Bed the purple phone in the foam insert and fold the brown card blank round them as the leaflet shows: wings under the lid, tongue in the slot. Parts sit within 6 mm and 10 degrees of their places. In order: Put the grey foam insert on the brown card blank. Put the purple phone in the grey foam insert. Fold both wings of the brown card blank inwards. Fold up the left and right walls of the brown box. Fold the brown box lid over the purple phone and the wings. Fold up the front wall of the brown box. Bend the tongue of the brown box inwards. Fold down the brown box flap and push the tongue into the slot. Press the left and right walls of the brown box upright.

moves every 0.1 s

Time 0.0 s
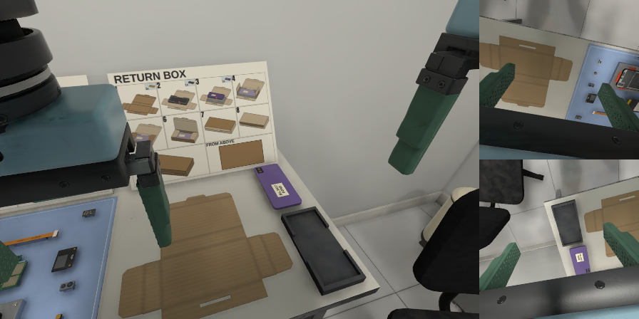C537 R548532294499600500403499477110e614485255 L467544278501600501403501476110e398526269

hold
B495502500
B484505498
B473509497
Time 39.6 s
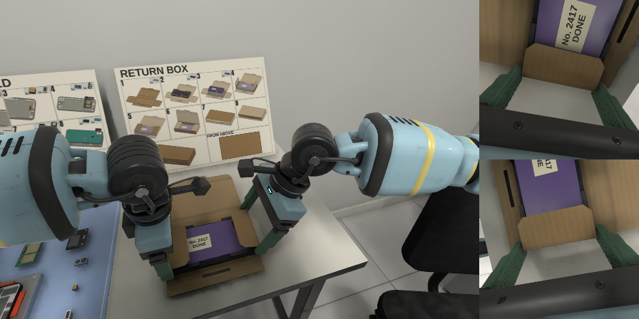C537 R504602326453588498473488596091e603550301 L463602314493599510527511404091e399538272

R499490490520497520500 L503490493521498518500e519475507
R500492490524498514500 L503492493525499513500
R500495490525499511500 L503495493526500510500
R500497491524499509500 L504497494526500508500
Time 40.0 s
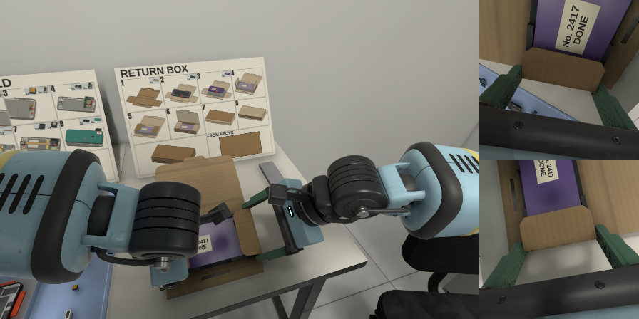C537 R505599322435572524477451584091e616554292 L464599311471587541523548415091e407530274

R500498493521499507500 L504498495522501506500
R500499495517499506500e510519487 L503498497518501504500
R499500497510499504500 L503499498511501503500
R499500498504499502500 L503500499505501501500
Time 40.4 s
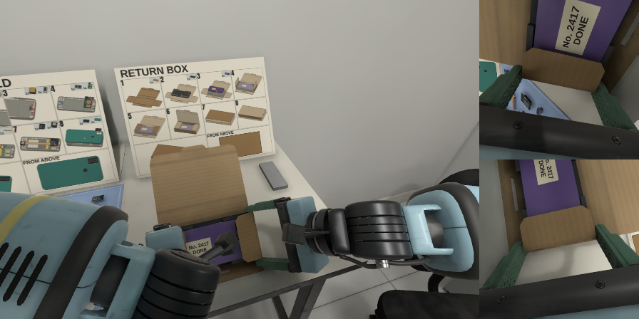C537 R505598320430559540481430569091e620560287 L464598309466571561520569431091e412530276

L502500500502501500500
hold
hold
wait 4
R499500500497500500500 L502500500498501499500
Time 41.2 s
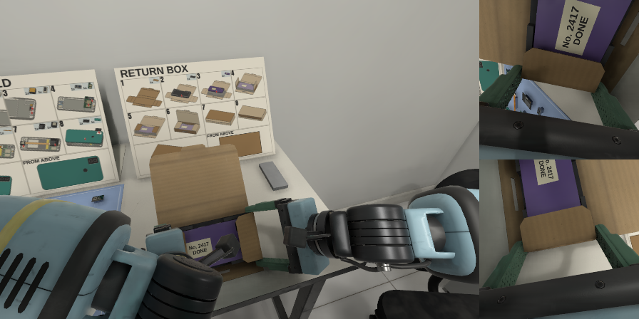C537 R505598320430558541481429568091e620560286 L464598309466570562519570432091e412530276

R499499500493500498500 L502499501494501497500
R498499503487500495500 L501499502487501495500
R497500505482501492500 L500499504482502492500
R497504508480504486500 L500503507480506484500
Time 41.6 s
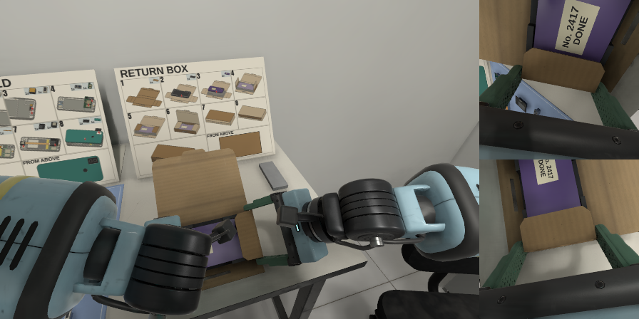C537 R505598321434569530478444580091e617556290 L464598310471582549522556420091e407530274

R498507510479507480500e464482529 L500506509480509475500
R497509510480507475500 L500508510481509469500
R498509510481506472500 L500508509481507465500
R499509509481504470500 L501507508482504465500
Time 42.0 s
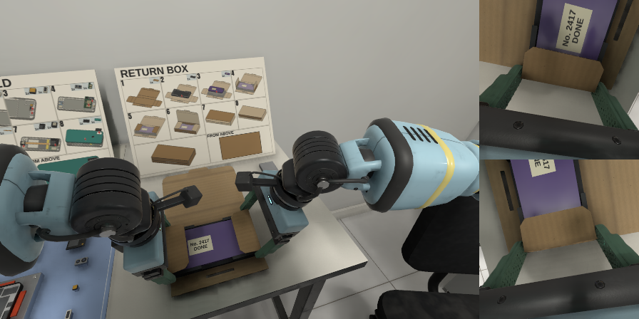C537 R505602325464593509473481594091e599550303 L464601314515596523526519405091e389540265

R500505508480502472500 L501504508482501467500
R499499506478500478500 L500498508480499474500
R499494506477499484500 L500493508477498482500
R499493506475499488500 L500492508475498488500
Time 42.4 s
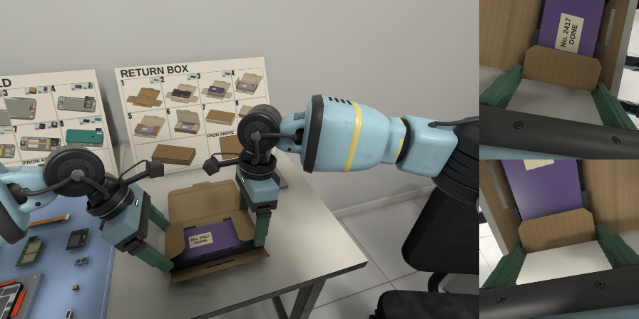C537 R505602329496597478474521594091e578547311 L464601317551586495526479406091e385552262

R498495506474499491500 L500495507474499491500
R497498505475500493500 L499498505476499493500
R498499504478500494500e458506500 L500500503479499495500
R498501502484500495500e466502498 L500501502484500497500
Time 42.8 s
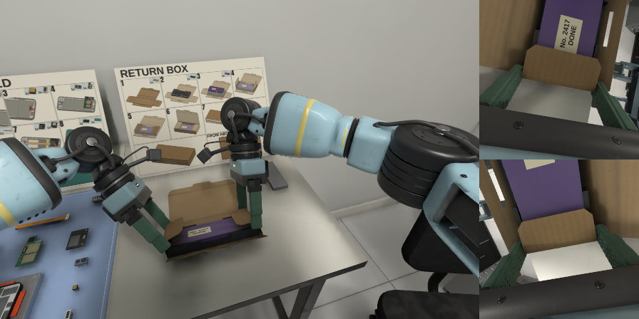C537 R504600331506583444478555580091e559549312 L463599320561572467522445420091e396556269

R499502501491500497500 L501502500490500498500
R500501501496500498500 L501502499495500500500
R500502500498500499500
hold
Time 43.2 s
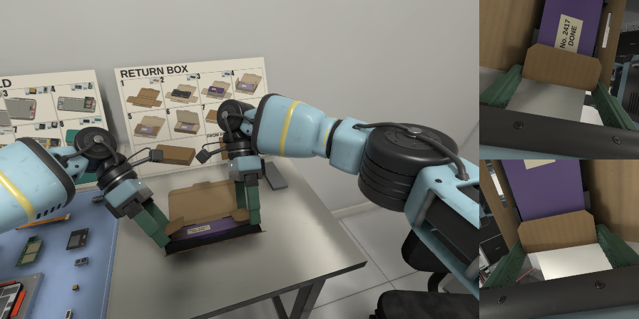C537 R503600331509578438479562575091e553550312 L463599321562567460520437425091e399557271

hold
hold
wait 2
R500502499502501501500 L501502498502500502500
R500503498506501502500 L501503497506500503500
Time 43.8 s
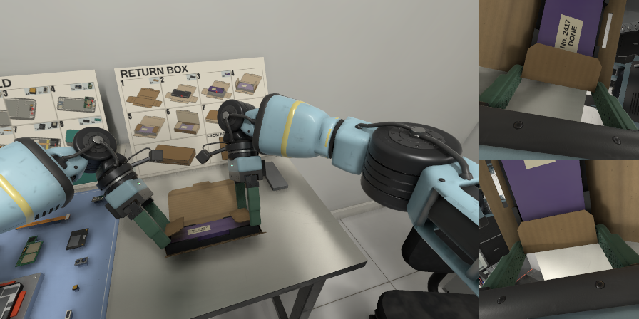C537 R504600331508580440478560577091e555550312 L464599320562569462521439423092e399557271

R501503497512501504500 L501503496512501505500
R501502497517500505500 L501503495517501506500e479488488
R501502496520500506500e537485499 L501502494520501506500
R501502495521501508500e539486497 L501502494521501508500
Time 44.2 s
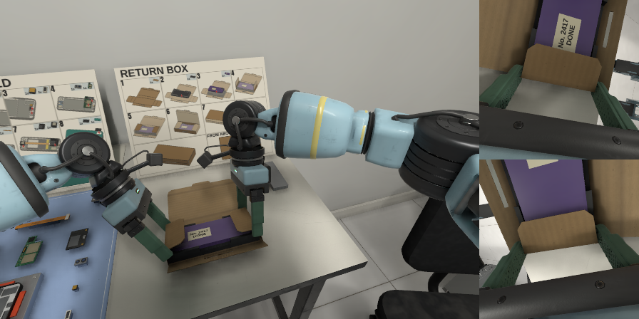C537 R504601329502593463475537590091e568545312 L464600318555582482525464410091e390553266

R501504494520502514500e546495494 L501504493519502513500
R501506494519503518500e549501491 L501506494518503517500
R501506495515502517500 L501507495515502515500
R500506496511501513500 L501507496512501512500
